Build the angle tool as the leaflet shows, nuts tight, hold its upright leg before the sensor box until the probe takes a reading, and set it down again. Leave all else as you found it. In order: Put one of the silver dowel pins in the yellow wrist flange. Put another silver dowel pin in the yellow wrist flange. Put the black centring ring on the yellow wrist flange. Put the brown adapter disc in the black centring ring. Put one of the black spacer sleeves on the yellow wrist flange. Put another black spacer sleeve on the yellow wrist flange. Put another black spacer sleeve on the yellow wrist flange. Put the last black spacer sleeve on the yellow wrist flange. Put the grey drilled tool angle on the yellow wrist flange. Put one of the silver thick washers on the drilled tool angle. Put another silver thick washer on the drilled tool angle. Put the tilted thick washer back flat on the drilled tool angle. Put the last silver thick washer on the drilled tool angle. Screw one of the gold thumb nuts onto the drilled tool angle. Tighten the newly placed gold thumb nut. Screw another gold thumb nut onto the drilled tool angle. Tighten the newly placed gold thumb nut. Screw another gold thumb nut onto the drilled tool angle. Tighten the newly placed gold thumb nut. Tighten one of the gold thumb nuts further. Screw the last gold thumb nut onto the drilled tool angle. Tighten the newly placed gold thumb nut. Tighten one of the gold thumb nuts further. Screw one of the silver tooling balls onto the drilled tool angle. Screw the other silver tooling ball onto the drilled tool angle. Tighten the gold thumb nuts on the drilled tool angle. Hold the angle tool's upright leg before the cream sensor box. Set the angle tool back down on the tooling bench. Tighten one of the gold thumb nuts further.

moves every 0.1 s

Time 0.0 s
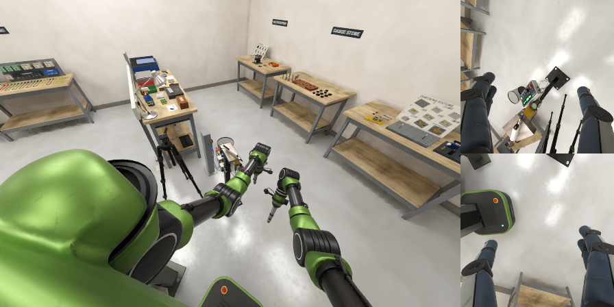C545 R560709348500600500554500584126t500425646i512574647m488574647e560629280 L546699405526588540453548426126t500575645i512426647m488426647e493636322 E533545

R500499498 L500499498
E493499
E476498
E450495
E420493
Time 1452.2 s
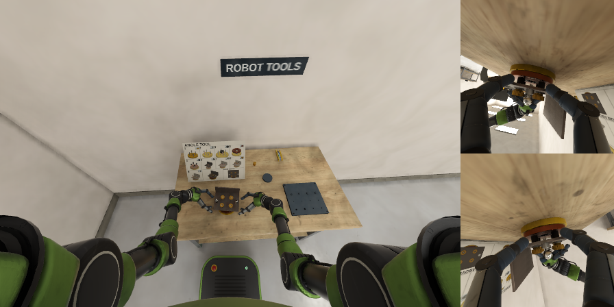C551 R518743343418557506484488402069t500478646i512544647m488585642e555658252 L468743346581558493500512599069t500522645i512456646m488416641e438656266 E500552

R490505500498499500500 L508507499
R489506500 L509507499498498500500
R489506500498499500500 L510507499
R489506500 L510507499
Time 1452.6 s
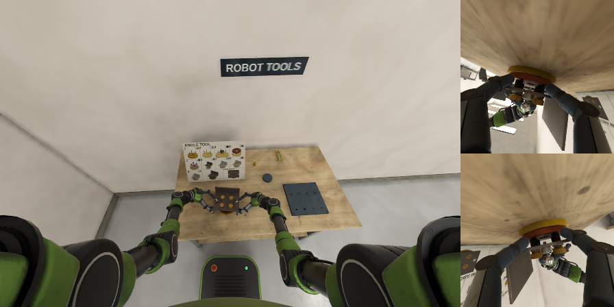C551 R515745343418557505484486402069t500478646i512544647m488585642e555658254 L470745346582557493498514599069t500522645i512456646m488416641e439655267 E500552

R490506500 L510507499
R491506500 L510506498
R492505500 L509505498
R493504500 L507504498
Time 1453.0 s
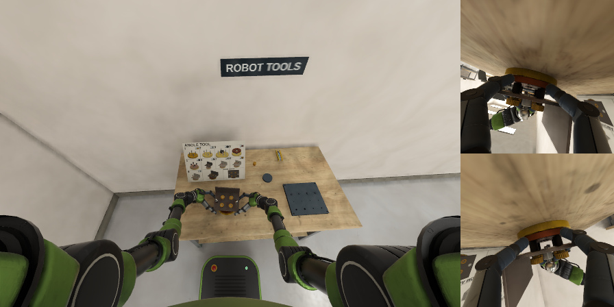C551 R512748343418557504485485402069t500478646i512544647m488585642e554658257 L473748346582557493498514599069t500522645i512456646m488416641e439655269 E500552

R495503500 L506503499
R496503499 L505503499
R497502499 L503502498
hold
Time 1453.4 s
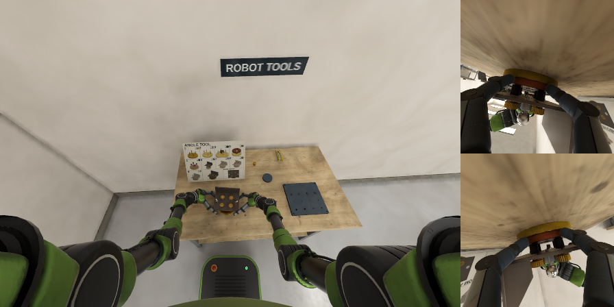C551 R510749343418557504485485402069t500478646i512544646m488585642e554657258 L475749345582557493498514599069t500522645i512456646m488416641e439655270 E500552

R499500499
L500500499
hold
hold
hold
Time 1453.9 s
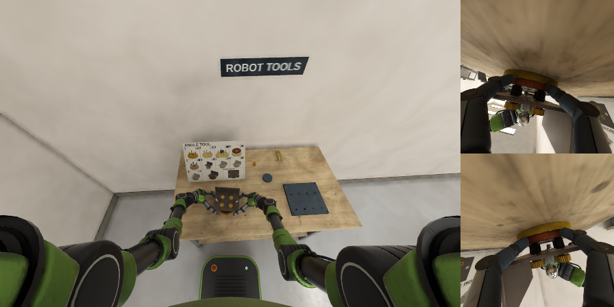C551 R510749343418557504485485402069t500478646i512544646m488585642e554657258 L475749345582557494498514599069t500522645i512456646m488416641e439655270 E500552

R499499498 L502498499
L504498499
R497498498 L505497499
R497498498 L505497499
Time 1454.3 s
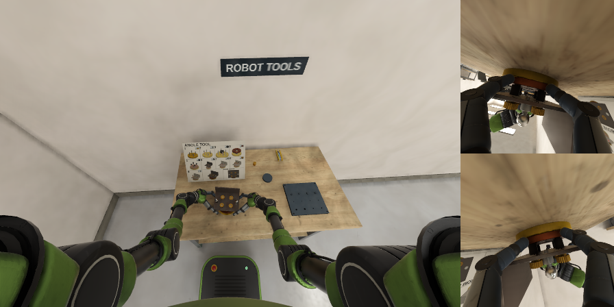C551 R510749343418557504485485402069t500478646i512544646m488585642e554657258 L476749345581558493498514599069t500522645i512456646m488416641e440655269 E500552

R497497499 L504496499
R497496500 L503496499500499500500
R497495500 L503495499
R497493500 L503494499
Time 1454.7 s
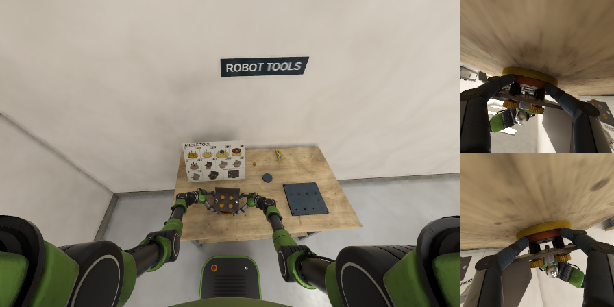C551 R510748342418557503486486402070t500478646i512544646m488585642e554658257 L476748345581558493499513599070t500522645i512456646m488416641e440655268 E500552

R497493500 L504493498
R497492500 L505493499
R497491500 L505492499
R497491500 L505491499
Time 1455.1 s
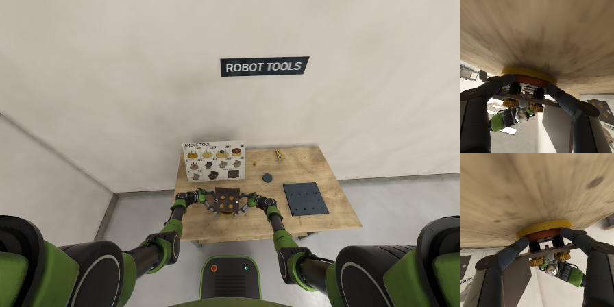C551 R510747342418557503487485402070t500478646i512544646m488585642e554658255 L476747344582557493499514599070t500523646i512456646m488416641e440655266 E500552

R496491500 L505490499
hold
R495494501 L505493499
hold
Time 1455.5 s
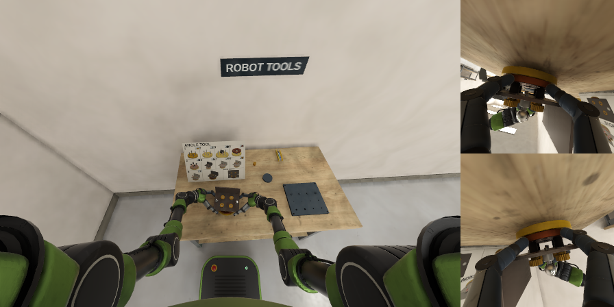C551 R510746342418557503487485402070t500478646i512544646m488585642e554658254 L476746345582557493499514599070t500523646i512456646m488416641e440656265 E500552

hold
hold
hold
hold
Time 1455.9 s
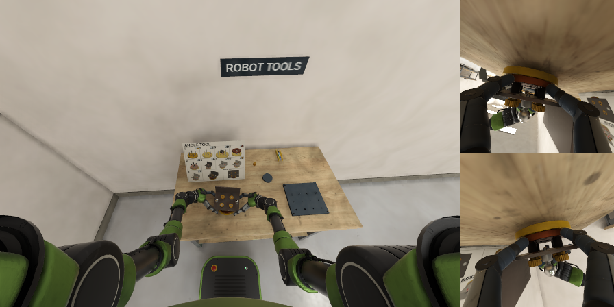C551 R510746342418557503486485402070t500478646i512544646m488585642e554658254 L476746344582557493499514599070t500523646i512456646m488416641e440656264 E500552

hold
hold
hold
hold
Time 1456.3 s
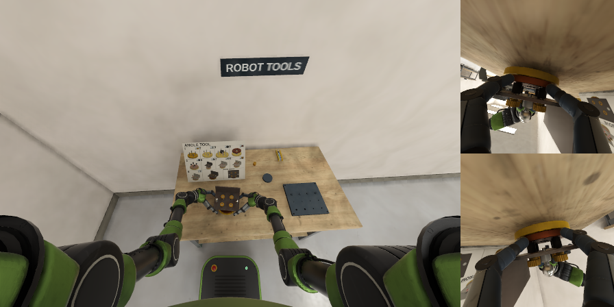C551 R510746342418557503486485402070t500478646i512544646m488585642e554658254 L476746344582557493499514599070t500523646i512456646m488416641e440656264 E500552

hold
hold
hold
hold
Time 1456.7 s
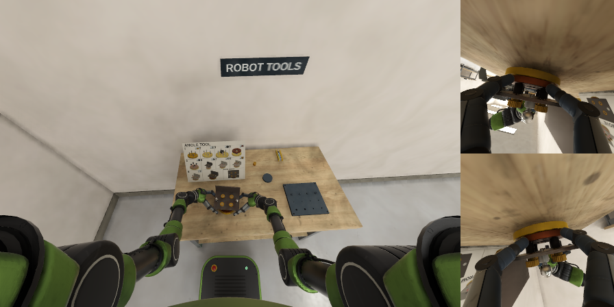C551 R510746342418557503486485402070t500477646i512544646m488585642e554658254 L476746344582557493499514599070t500523646i512456646m488416641e440656264 E500552

hold
hold
hold
hold
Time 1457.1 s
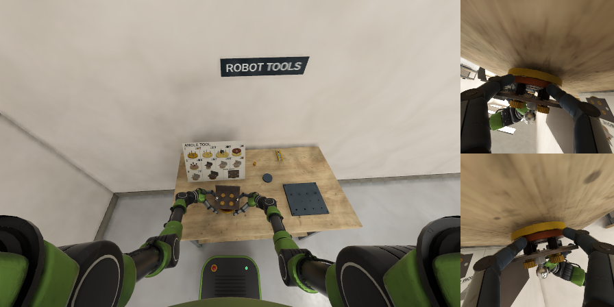C551 R510746342418557503485484402075t500474646i512548646m488585642e554658254 L476746345582557494497514599070t500523645i512457646m488416641e440656264 E500552

hold
Rt500505499
Rt500504499
Rt500506499
Rt500509498
Rt500513498
Rt500516497
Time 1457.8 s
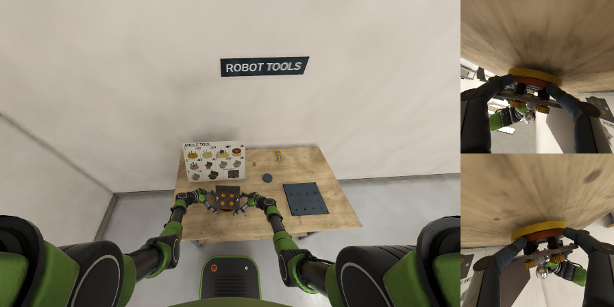C551 R510746342418557504484484403075t500474646i512548646m488585642e554658254 L476746344582557494497514599070t500523645i512457646m488416641e441656263 E500552

Rt500518496
Rt500520494
Rt500520493
Rt500520492
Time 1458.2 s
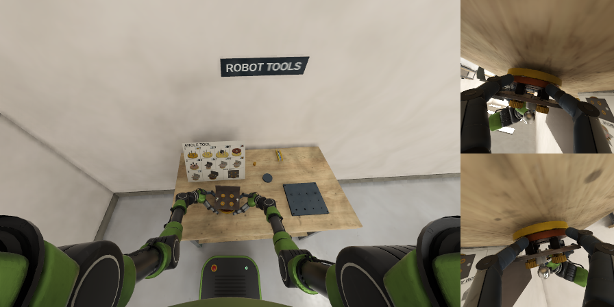C551 R510746342418557505483484403073t500478646i512552646m488585642e554658254 L476746344582557494497514599069t500522645i512455646m488416641e441656263 E500552

Rt500519491
hold
Rt500517492
Rt500515493
Rt500513495
Rt500511497
Rt500509500
Rt500506501
Rt500505502
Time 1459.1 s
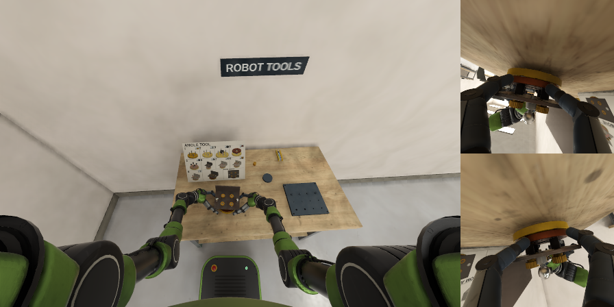C551 R510746342418557505483484403072t500479645i512552646m488585642e554658253 L476746344582557494497514599069t500522645i512455646m488416641e441656263 E500552

Rt500504502
Rt500504501
Rt500503499
Rt500505496 L505496500
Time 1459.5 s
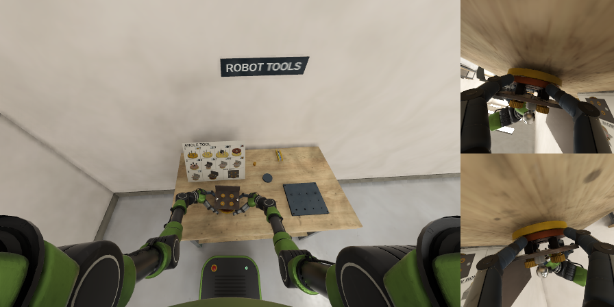C551 R510746342418557505483484403075t500475648i512548646m488585642e554658253 L476746344582557494497514599069t500522645i512456646m488416641e441656263 E500552

R496497499t500507494 L505498500
R496499500t500510493 L505500500
R497500500t500514492 L504502500
R497500500t500517493 L503503500
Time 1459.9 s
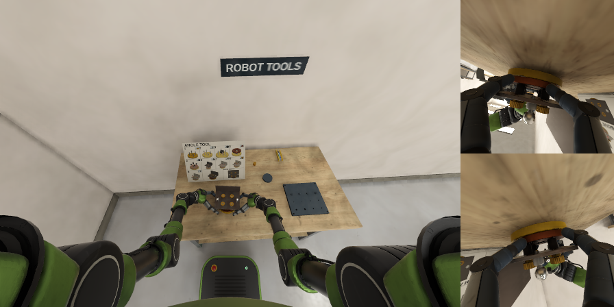C551 R510747342418557505483484403074t500475644i512546646m488585642e554658254 L476747344582557495496514599070t500523645i512456646m488416641e441656264 E500552

R498499500t500520495 L502503500
R499499500 L500501500
R500499499 L499501500
R501500499 L498501500
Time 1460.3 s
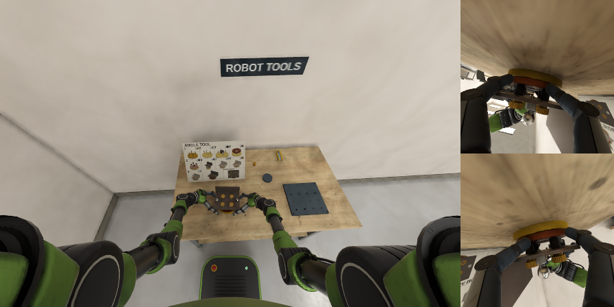C551 R510748343418558506483486403068t500482643i512550646m488585642e554658256 L476748345582557495497514599070t500522645i512455646m488416641e440655267 E500552

R500501499 L497500501
R500501499t500512495
L498500500
Rt500510496
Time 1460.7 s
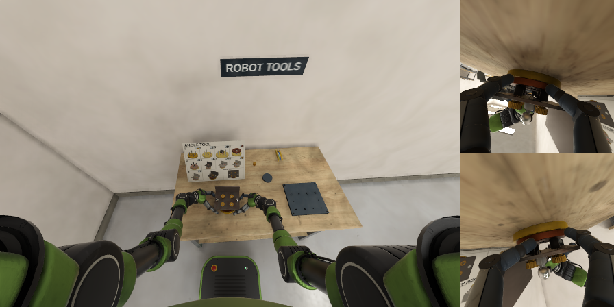C551 R510748343418557505483485402060t500490640i512550646m488585642e554658257 L475749345582558494497514599069t500522645i512455646m488416641e440655269 E500552

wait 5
R499499500
hold
hold
R500498500 L499498500
R501498500 L499498500500499500500
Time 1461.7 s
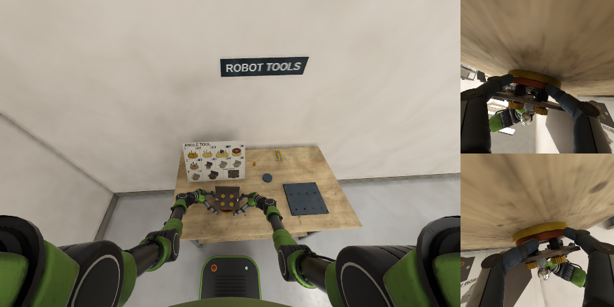C551 R510749343418557504485485402055t500494638i512548646m488585642e554657258 L475749346581558494497514599069t500522645i512455646m488416641e440655269 E500552

R503499500501498500500 L499498501501498500500
R504499500 L500498501501497499500
R504499502501497500500 L500498502
R503499503501497500500 L501498502501498499500
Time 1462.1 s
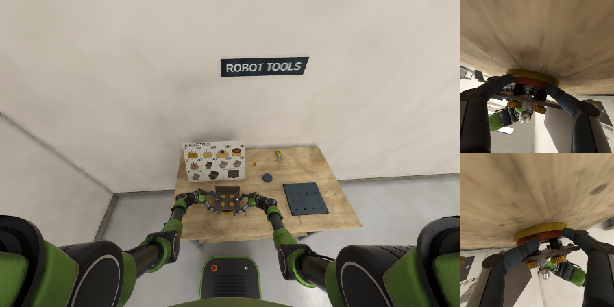C551 R511749344418557503486486402053t500495638i512546646m488585642e554657259 L475748346582557496495513599069t500522645i512455646m488416641e440655268 E500552

R502499505501497500500
R501499505501497500500
R500498504501497500500 L500499500
R499498503
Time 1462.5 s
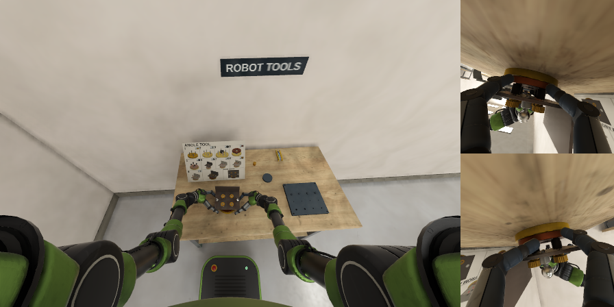C551 R512749345418557501489487401052t500495638i512545647m488585642e554657262 L475748347582557497494513599069t500522645i512455646m488416641e440655268 E500552

hold
R499498500
hold
hold
hold
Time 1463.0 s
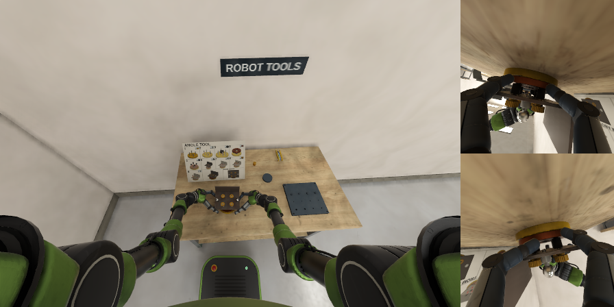C551 R511748345418557500490487401052t500495638i512545647m488585642e554657263 L475748347582557497494513599069t500522645i512455646m488416641e440655268 E500552

Rt500490506i500488500
Rt500486507
Rt500486506
hold
